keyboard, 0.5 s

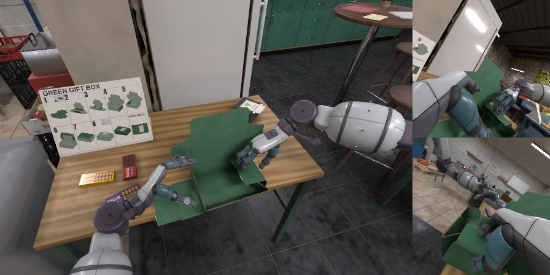R 169 627 517, -25 97 -7, -92 -26 -29, 56, tips 22 19 153, 30 96 155, 6 97 154. L -57 575 413, 93 33 17, 5 34 -94, 119, tips 21 14 152, 30 -125 155, 5 -130 154. Base. Camera 1505, -1 68 73, 100 1 0

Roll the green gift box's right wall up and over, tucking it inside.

R> z4 L> d13 f10 w2 k3 q6 l12
